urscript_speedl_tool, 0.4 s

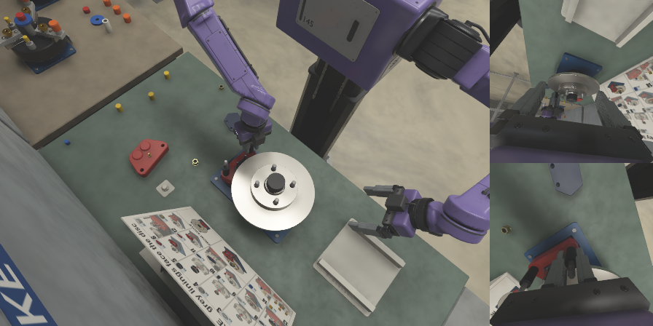R 54 788 441, 0 100 0, 90 0 43, 22. L 320 689 219, -56 77 32, -51 0 -86, 94. Base. Camera 888, 4 90 44, 100 -5 0

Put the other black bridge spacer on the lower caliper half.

speedl(in_tool([0.000, 0.002, 0.017, 0.00, 0.00, 0.00]), a=5) # right
rq_move(213) # right
speedl(in_tool([0.000, 0.000, 0.000, 0.00, 0.00, 0.00]), a=5) # left
rq_move(0) # left
set_base([0.000, 0.000, 0.000])
